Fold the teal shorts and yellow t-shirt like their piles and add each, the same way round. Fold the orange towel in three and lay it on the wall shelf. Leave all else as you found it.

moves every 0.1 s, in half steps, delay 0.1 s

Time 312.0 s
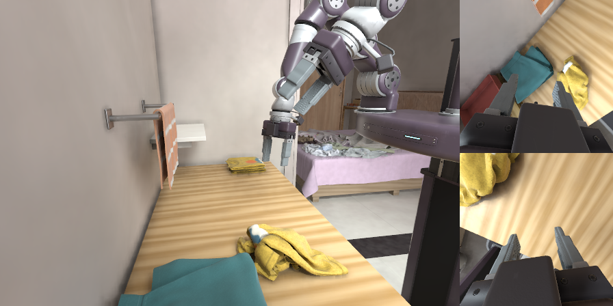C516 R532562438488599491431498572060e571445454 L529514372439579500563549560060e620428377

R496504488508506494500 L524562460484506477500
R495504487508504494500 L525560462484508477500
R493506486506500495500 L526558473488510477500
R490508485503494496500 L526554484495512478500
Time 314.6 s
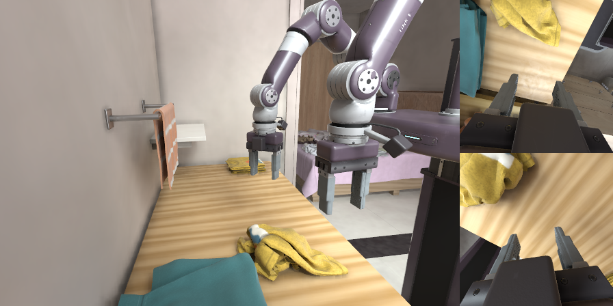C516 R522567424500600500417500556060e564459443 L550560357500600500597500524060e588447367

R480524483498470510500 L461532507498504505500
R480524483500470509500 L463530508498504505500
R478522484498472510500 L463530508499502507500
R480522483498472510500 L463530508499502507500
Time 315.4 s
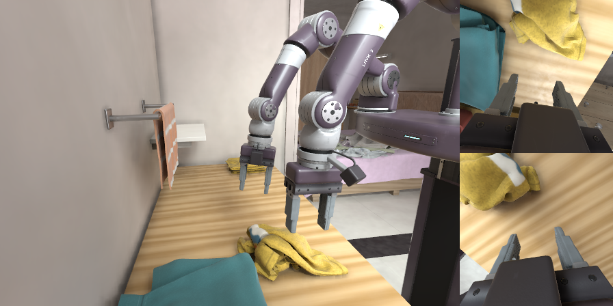C516 R512577416487599495402488516060e561469439 L533573360492600499598508518060e577461368

R480520483498472513500 L463528508499502507500
R480522483498472510500 L463528506499502507500
R480520483498472510500 L463528506499504507500
R483520484498474510500 L465528507498504505500
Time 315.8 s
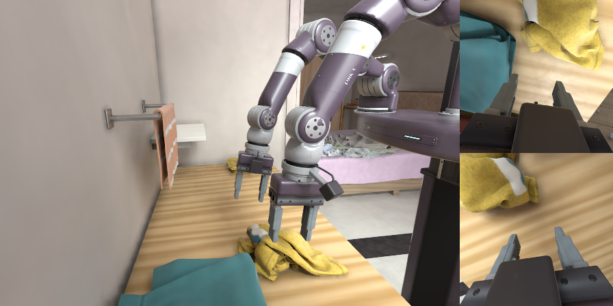C516 R508581412481598491402481495060e559474438 L524579361488599498598512516060e572469369

R490512489499484507500 L479518504
L495506503499500503500
hold
hold
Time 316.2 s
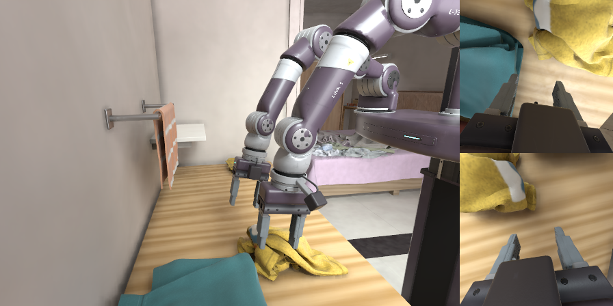C516 R506583410478597489404477485060e559475437 L520582362486599498598514515060e571471369

R501502502
hold
hold
hold
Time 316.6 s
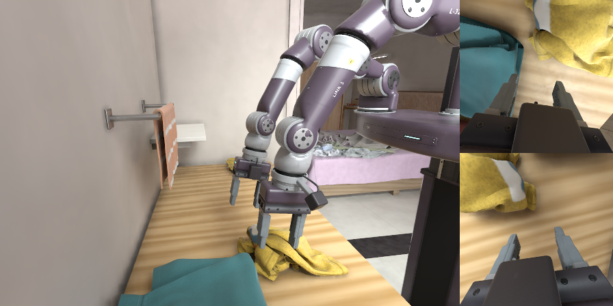C516 R506583410478597489404477485060e558475437 L520582362486599498598514515060e571471369

hold
R501502502 B504499500
B515495500
B527491501
B533490501
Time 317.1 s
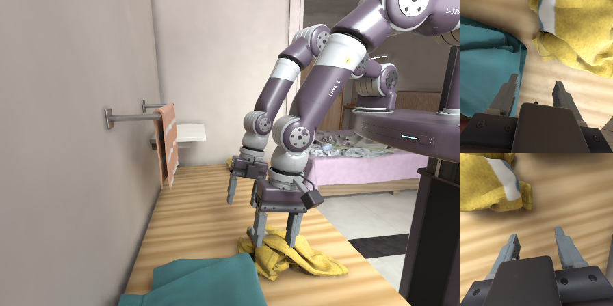C516 R500583411478597489404476485060e552475438 L515582363486599498598514515060e565471370

B529491501
B517494501
hold
hold
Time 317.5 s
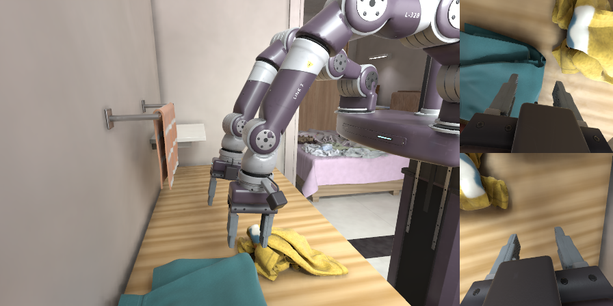C516 R491583413478597489404477485060e543475439 L506582364486599498598514515060e556471372

hold
L497504499
hold
hold
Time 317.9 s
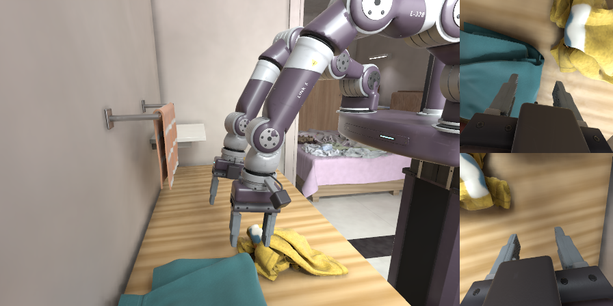C516 R491584412478597489404477485060e544476439 L506582364486599498598514515060e556471371

hold
hold
hold
R508506494504488498505 L512492496
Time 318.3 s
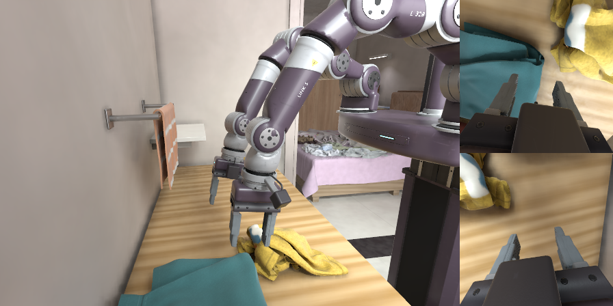C516 R491584412478597489404477485060e544475439 L506582364486599498598514515060e556471371

R516510487506476495500 L524484490501500497500
R519512484506472495497 L528482485500500496500
R519514484506470495500 L527482486500500496500
R517512485508470494500 L526482489
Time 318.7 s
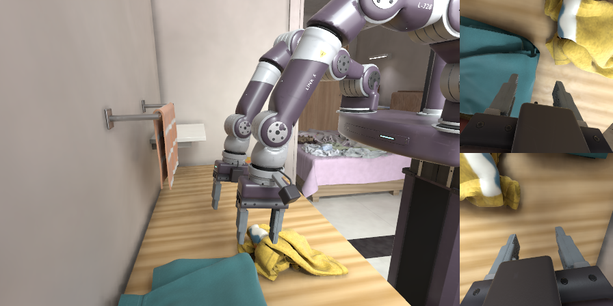C516 R494586409484598490408482465062e544478437 L511578361488599498598512515060e559466370

R517512485508472494500 L528482488500500496500
R517512485506472495500 L527482486
R517512485506472495500 L527480486501500497500
R518512486505472493500 L528482488500500496500
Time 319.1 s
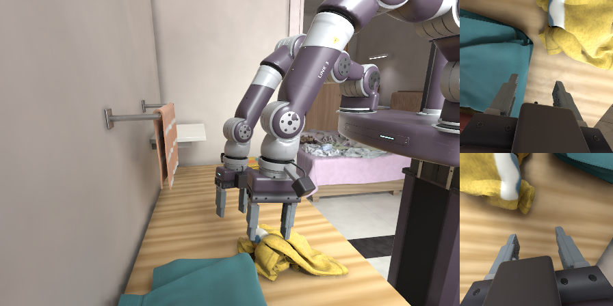C516 R498589405492599494419490442062e544482434 L517573358491600498598510515060e563461368

R516512487505472493500 L526482489500500496500
R515512485506472495500 L525482487500500496500
R517512485508472494500 L528482488
R518512486508472494500 L528482488501500497500
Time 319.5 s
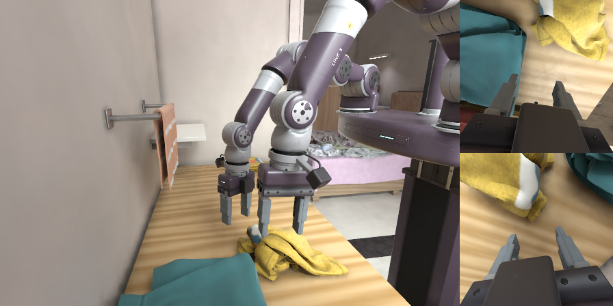C516 R501591402498600497431496428062e545487431 L522569355493600498599507515060e566457366

R516514487506474495500 L528482488500500496500
R511528490504484498500 L528484490502500495500
R506540495 L531486491502500495500
R504544495 L533486490500500496500
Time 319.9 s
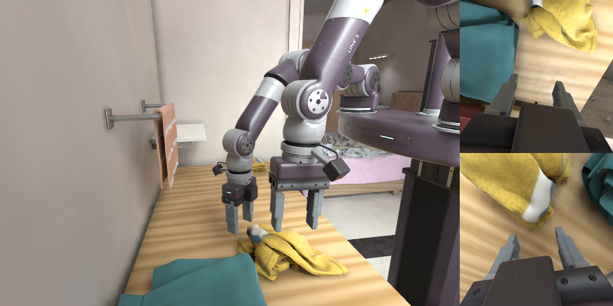C516 R503596400500600501441501419062e546493429 L528566353496600499599504515060e570453365

R503544496 L535486489500500496500
R503546496 L534486491502500495500
R503544496 L532488492502500495500
R504526498 L520492494
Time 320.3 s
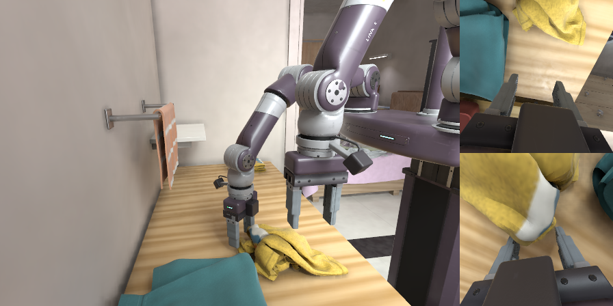C516 R503607399500600501441501420062e546503428 L536562350499600500599501515060e574449364

hold
R503502501
hold
R501502502
R501502502
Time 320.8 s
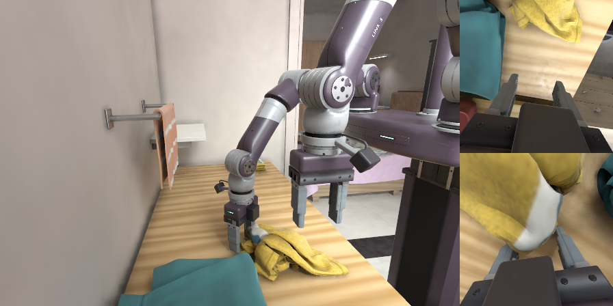C516 R504607399500600500441500420062e546504428 L536562350500600500599500515060e574449363

R501504502
R501506502
R503506501
R502506499
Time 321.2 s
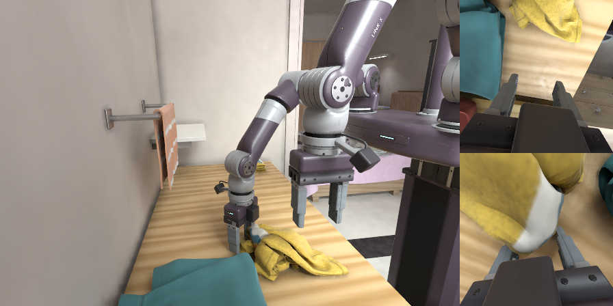C516 R504608399500600500441500420062e546504428 L536562350500600500599500515060e574449363

hold
R501504502
R501506502
hold
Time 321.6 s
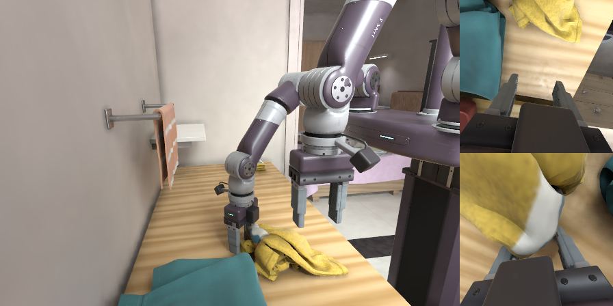C516 R503608399500600500441500420062e546505428 L536562350500600500599500515060e574449363

hold
R501506502
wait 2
R503506501500500500460
R503506501500500500460
R503506501502500499460
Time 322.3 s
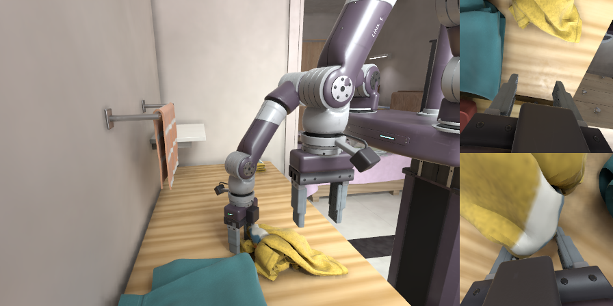C516 R503608398499600499441499420029e546505428 L536562350500600500599500515060e574449363

R504506503502500499490
R504508503500500500490
R504508503500500500490
R505508504502500499494
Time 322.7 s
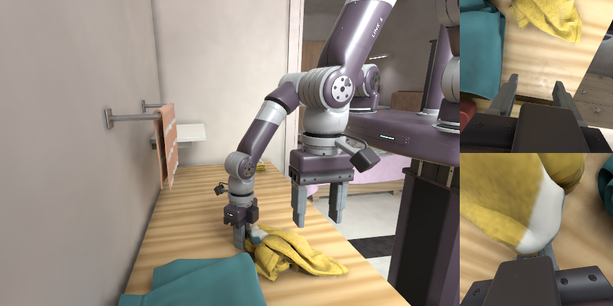C516 R503608398500600499441499420010e546505428 L536562350500600500599500515060e574449363

R505508504502500499495
hold
hold
R505508502
hold
hold
R505508502
hold
hold
R505508502
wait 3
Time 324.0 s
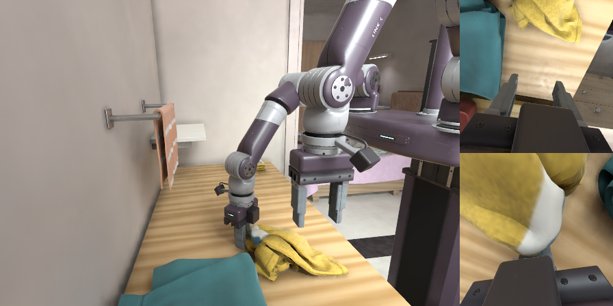C516 R504608398500600500441500420006e546505428 L536562350500600500599500515060e574449363

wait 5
R507492510
R511478517
R507468519
R506466520
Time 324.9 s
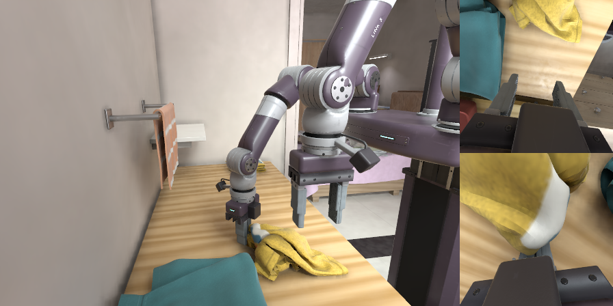C516 R505604401500600500441500420006e545498429 L536562350500600500599500515060e574449363

R507466517
R507466519
R508468523502506499500
R509468527501512497500
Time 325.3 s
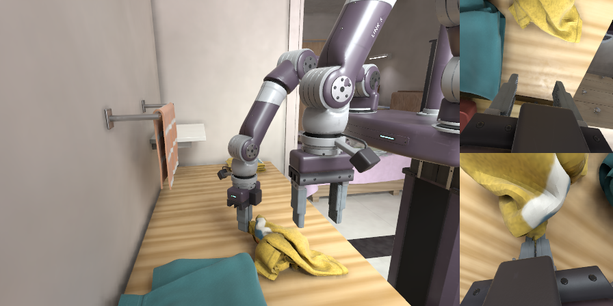C516 R506597405500600500439500421006e545488431 L536562350500600500599500515060e574449363

R511470530499514498500
R511470530500514500500
R511468530502514499500
R510468528502514499500
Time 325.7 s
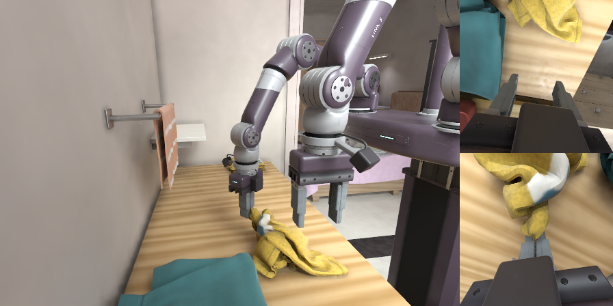C516 R508589412500600500430500429006e546479434 L536562350500600500599500515060e574449363

R511470530502514499500
R511470530500514500500
R510470528500512500500
R512472528502512499500
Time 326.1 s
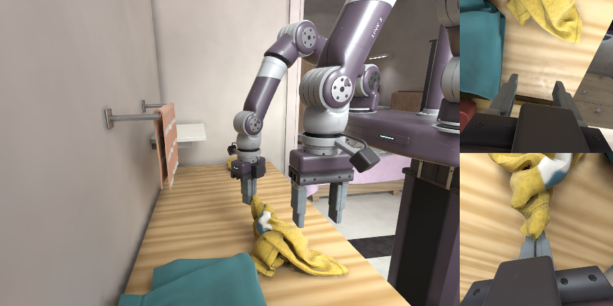C516 R510583418500600500424500435006e547470438 L536562350500600500599500515060e574449363

R507484519502508499500
hold
hold
R502500499
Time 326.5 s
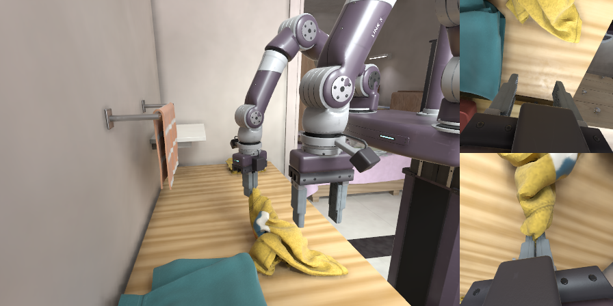C516 R511580420500600500422500438006e547468439 L536562350500600500599500515060e574449363

hold
hold
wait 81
R504488516498506501500 L502500504
R505472531497512504500 L501500506
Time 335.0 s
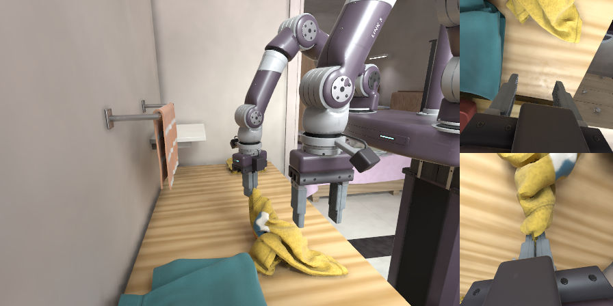C516 R511578422499600500420499440006e547466440 L536562351500600500599500515060e574449364

R506466537498512505500 L502502508
R507468539498512505500 L502502508
R506468537497512504500 L502502508
R503468537497512504500 L502500508
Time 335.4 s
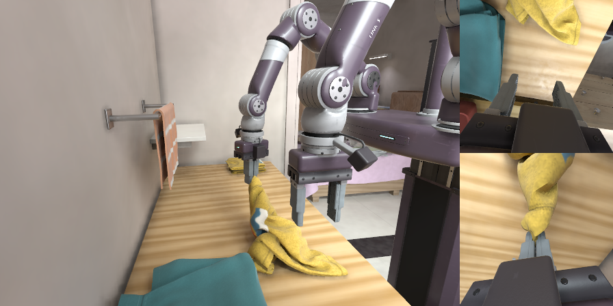C516 R512572429496600498416495447006e550457446 L536562352500600500599500515060e574449364

R506468537497512504500 L501500506
R506468537498512505500 L501500506
R506468537500512504500 L500502509
R505468536499514503500 L500502509
